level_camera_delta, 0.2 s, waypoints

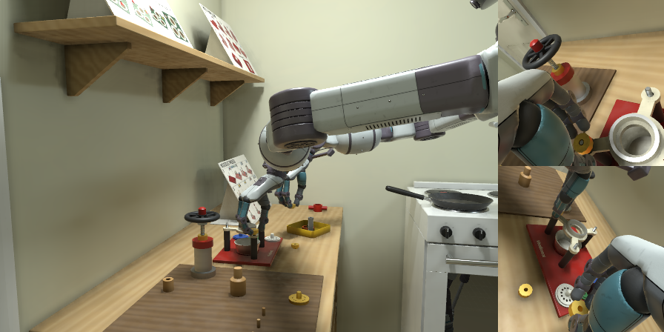R 157 312 1486, 0 100 0, -86 0 -51, 17, tips 22 39 153, 33 77 154, 8 75 154. L 15 342 1252, 0 100 -1, 79 0 61, 32, tips 21 -31 153, 33 -84 155, 9 -84 154. Base. Camera 457, 0 12 99, 100 1 0

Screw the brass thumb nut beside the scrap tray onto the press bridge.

R500500500500500500485t500512497i499493497m500495498 L500500500500500500493t500496500i500505500m500504500 B500500500
